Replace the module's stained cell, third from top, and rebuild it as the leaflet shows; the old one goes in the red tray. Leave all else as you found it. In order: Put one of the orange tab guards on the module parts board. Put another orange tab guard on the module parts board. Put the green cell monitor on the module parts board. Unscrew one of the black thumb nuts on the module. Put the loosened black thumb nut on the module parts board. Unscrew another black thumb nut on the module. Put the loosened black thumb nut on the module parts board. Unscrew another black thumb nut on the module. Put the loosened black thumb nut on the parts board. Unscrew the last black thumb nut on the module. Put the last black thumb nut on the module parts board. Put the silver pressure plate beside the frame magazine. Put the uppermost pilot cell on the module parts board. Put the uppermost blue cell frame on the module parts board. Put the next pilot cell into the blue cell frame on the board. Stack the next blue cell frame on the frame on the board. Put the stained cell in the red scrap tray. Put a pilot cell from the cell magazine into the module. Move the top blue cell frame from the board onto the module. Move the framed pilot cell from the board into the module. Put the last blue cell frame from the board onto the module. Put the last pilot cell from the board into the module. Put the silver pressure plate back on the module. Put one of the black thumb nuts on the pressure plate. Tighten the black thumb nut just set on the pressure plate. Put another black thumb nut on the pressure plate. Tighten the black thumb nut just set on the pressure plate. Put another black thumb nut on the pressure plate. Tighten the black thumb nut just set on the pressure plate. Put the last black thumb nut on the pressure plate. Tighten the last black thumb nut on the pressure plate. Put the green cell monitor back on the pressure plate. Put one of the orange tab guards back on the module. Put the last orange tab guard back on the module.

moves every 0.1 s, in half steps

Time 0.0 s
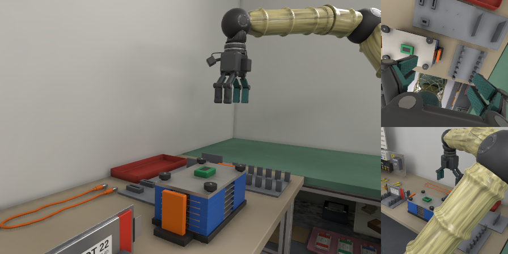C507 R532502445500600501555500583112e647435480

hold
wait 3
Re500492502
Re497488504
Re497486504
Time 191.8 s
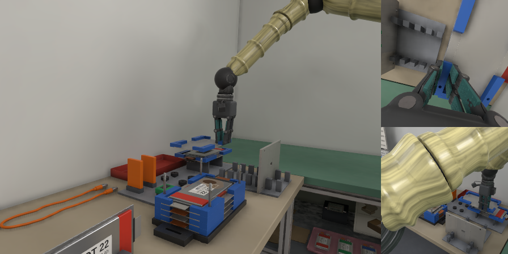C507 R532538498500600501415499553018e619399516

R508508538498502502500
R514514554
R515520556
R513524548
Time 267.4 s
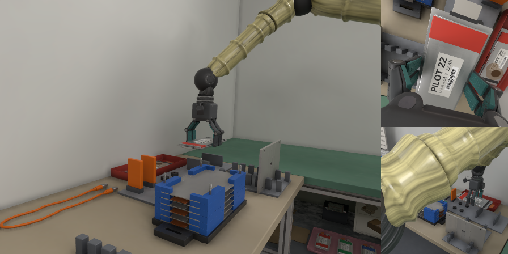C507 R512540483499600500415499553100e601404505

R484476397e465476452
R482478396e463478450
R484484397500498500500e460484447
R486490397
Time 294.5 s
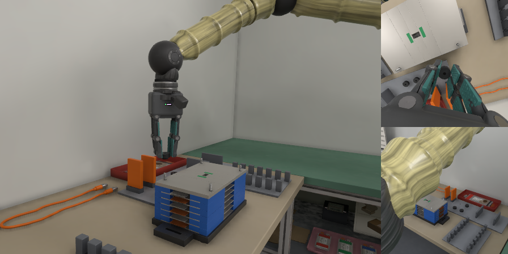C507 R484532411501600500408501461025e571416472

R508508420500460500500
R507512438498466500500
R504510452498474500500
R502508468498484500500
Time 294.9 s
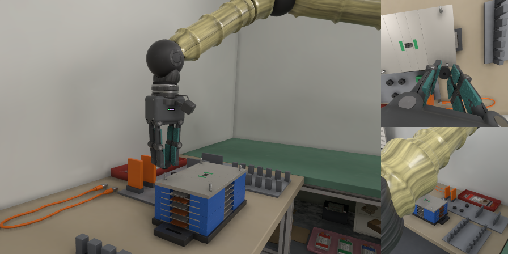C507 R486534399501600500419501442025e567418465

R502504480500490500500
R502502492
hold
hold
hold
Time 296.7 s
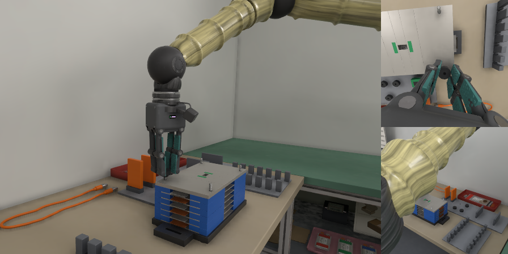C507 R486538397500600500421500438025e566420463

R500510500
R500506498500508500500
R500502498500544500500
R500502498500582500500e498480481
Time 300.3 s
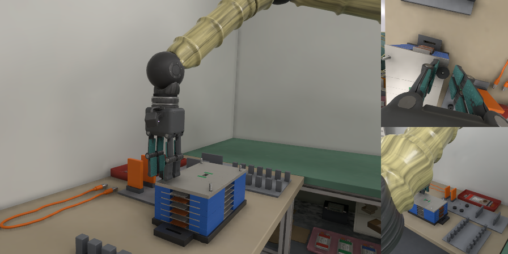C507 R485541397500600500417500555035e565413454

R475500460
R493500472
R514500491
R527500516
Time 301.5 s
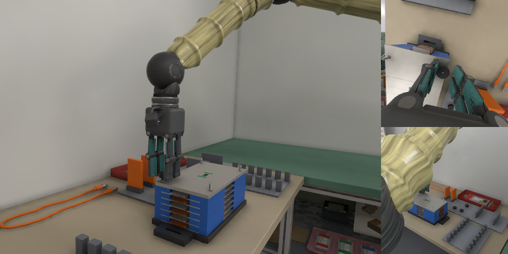C507 R486541398500600500417500555035e565413454

R475500460
R495500473
R514500491
R525500517
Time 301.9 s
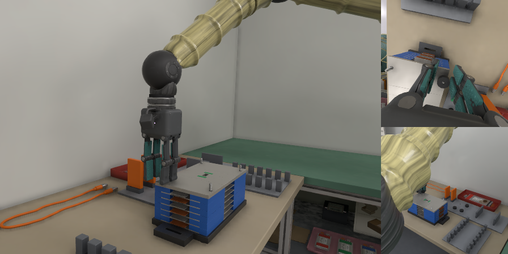C507 R484541392500600500417500555035e563413449

R530500535e515486536
R534500542e518486542
R525500540
R505498527
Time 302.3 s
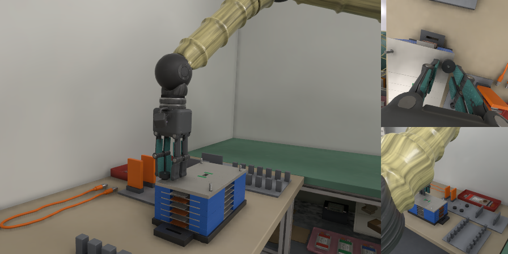C507 R490542401499600500417499555035e566410456

R486498507
R475500483
R471502463
R466500456
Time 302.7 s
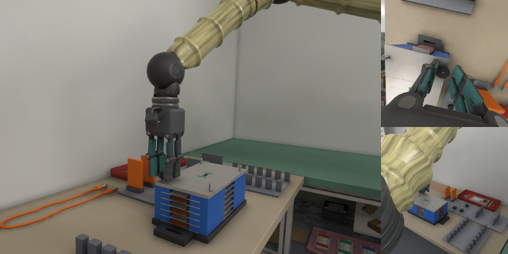C507 R486541398500600500417500555035e565412454

R473500460
R495500473e495506487
R514500491e504492503
R527500518e511484518
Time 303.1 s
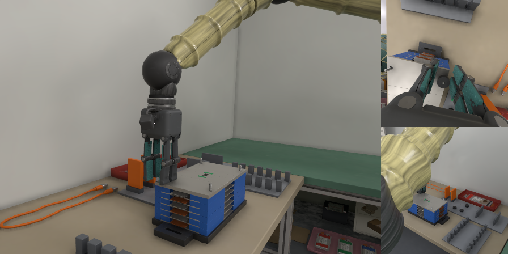C507 R485542393499600500417500555035e563414450

R530498535
R534500542
R525500540
R505500527
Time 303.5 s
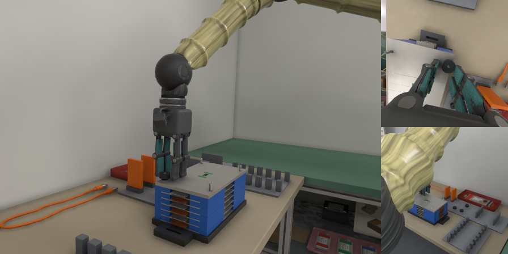C507 R490542401499600500417499555035e567410456

R486500509
R475500483
R471500463
R466500456e481524465
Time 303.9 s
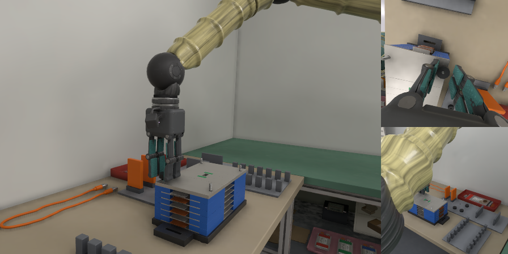C507 R486542398500600500417500555035e565412453

R473500460
R495500473
R514500491
R525498515
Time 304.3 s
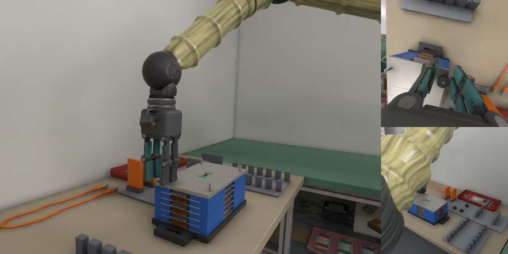C507 R485542393500600500417500555035e563414450

R530498535
R534498542
R527498540
R505498526
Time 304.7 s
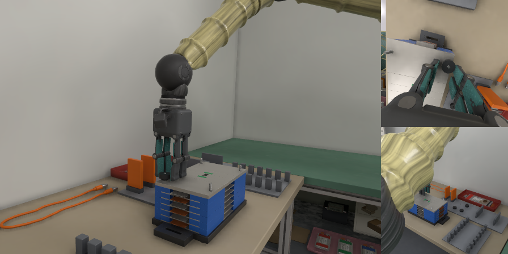C507 R489542400499600500417499555035e566409456

R486498509e498516510
R475500485
R475502470
R487502475
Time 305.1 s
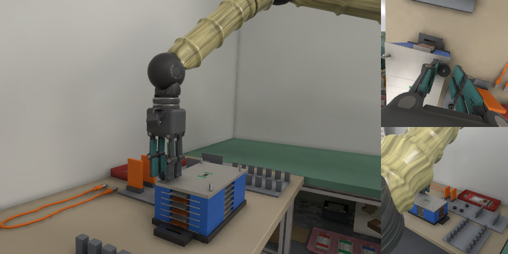C507 R486542398501600500416501555035e565413455

R499502485500500502486
R503500495
hold
R500498500
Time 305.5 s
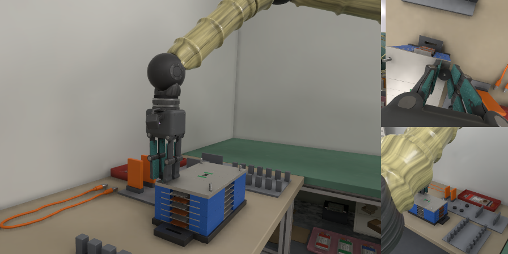C507 R486542397500600500416500555026e565413453

hold
R500498500500500500493
R500498500500500500504
hold
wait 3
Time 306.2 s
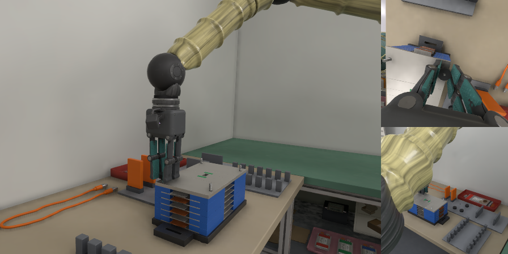C507 R486542397500600499416500555026e565413454

R500498500502544500500
R500498500502588500500e499472465
R500498500502604500500
R500498500500600500500
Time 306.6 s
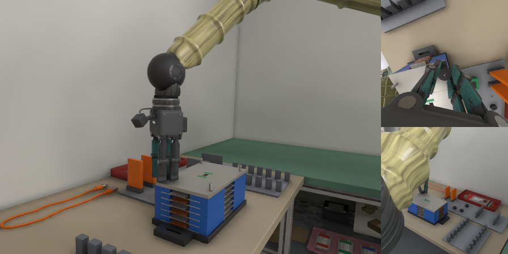C507 R486542397500600500463500593025e564408448

R500496500500576500500
R500496500502548500500
R500496502502538500500e500488482
R500496502502536500500
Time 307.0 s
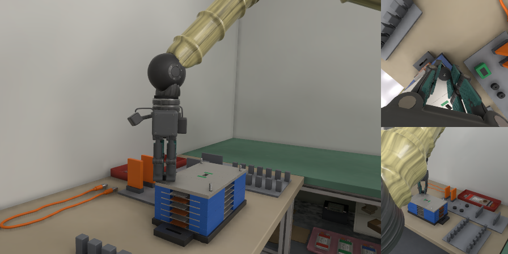C507 R486542397500600500497500600024e564405442

R500496502500536500500
R500496502500536500500
R500496500502536500500
R500500500500498500500
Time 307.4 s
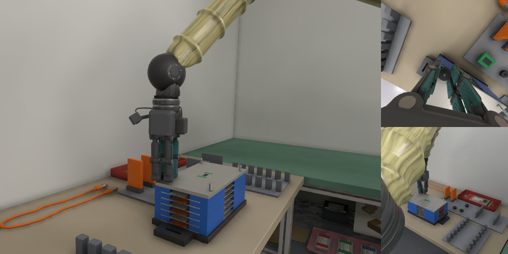C507 R486542397500600499523501597024e564402437

hold
hold
hold
hold
R500500500500498500516
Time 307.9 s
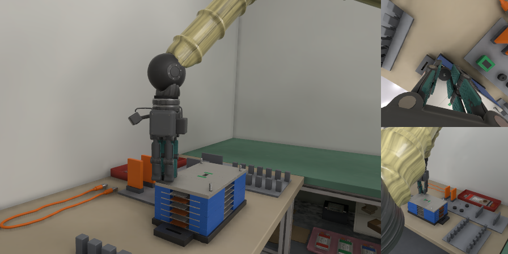C507 R486542397500600499516501599024e564403438

hold
hold
hold
R502498498
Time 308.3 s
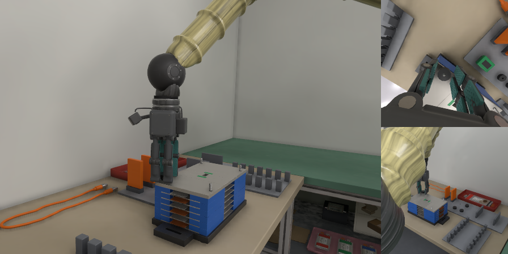C507 R486542397500600499516501599040e564403438

R502490498
R500480500
R501468504500498500500
R504458511500494500500
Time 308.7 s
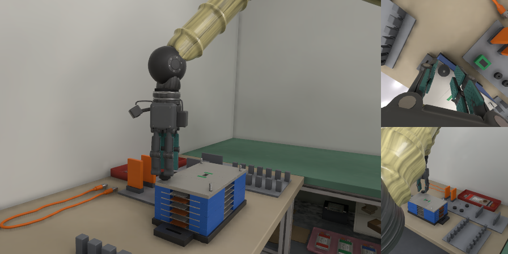C507 R486538397500600499515501599040e565400439

R507462528500488500500
R509476545500480500500e518488551
R515490566500468500500e520500571
R519496588500458500500
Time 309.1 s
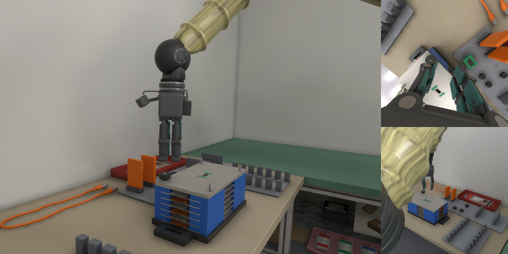C507 R489532409499600500495500600040e570397449

R525498599500452498500
R525498605500450498500
R527500606500448500500e539512598
R525502607500448500500e543516599
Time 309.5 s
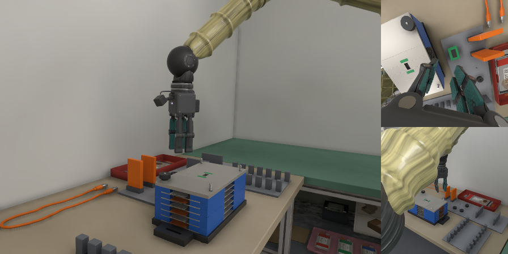C507 R494532432500600500457500590040e577398470

R524510603500450500500e539522588
R524522595500454500500e533528576
R522540584502458498500e526536562
R517556575502462500500
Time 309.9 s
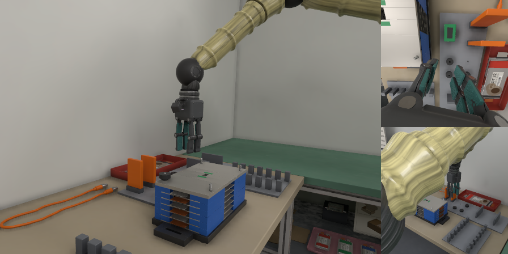C507 R499539453500600500429500571040e585404487

R513570564500468500500
R512572553500474500500
R512564541502480500500
R510548533502484500500e504538521
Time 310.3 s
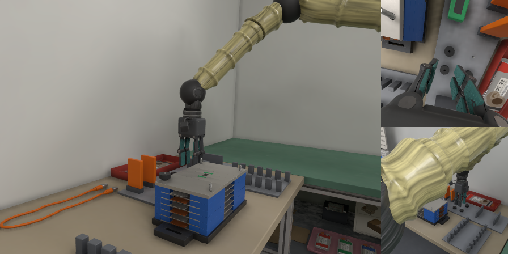C507 R501553464500600500417500556040e586415494

R506532522500490500500e503528515
R505522513500494500500e502516509
R501510506
hold
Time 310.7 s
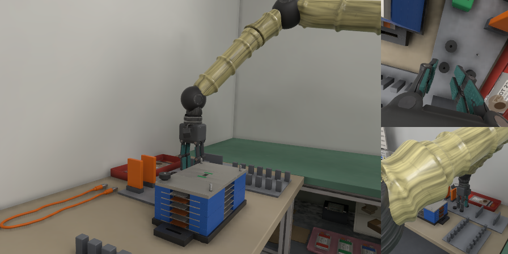C507 R502558467500600500415500553040e586420497

hold
hold
hold
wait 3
R502508498
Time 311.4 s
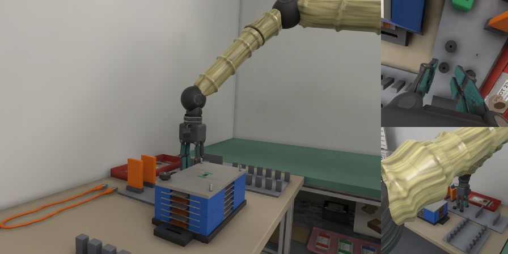C507 R502558467500600500415500553040e586420497

R502520498
R500532500500500502500
R500536500
R502530498
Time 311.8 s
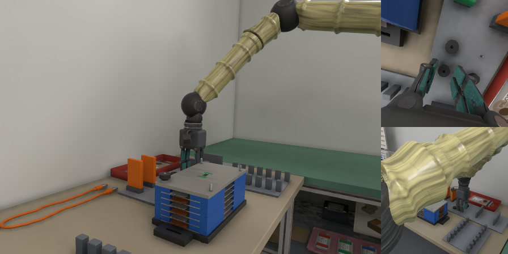C507 R502563467500600500415500553040e585423496

R500518498
R500508498
hold
hold
